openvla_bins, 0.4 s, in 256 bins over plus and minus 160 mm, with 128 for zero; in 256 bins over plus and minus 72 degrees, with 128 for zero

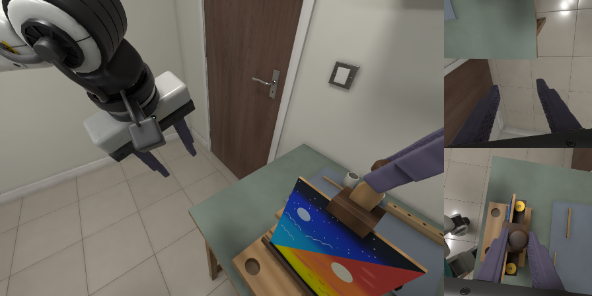R 205 31 226, -19 54 82, 82 -37 44, 29. L -91 23 370, 10 48 87, -76 60 -25, 57. Base. Head 15 40. Camera 1378, 0 -77 -64

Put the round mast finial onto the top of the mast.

128 128 128 128 128 128 79 128 128 128 128 128 128 114 128 128 128 128 128
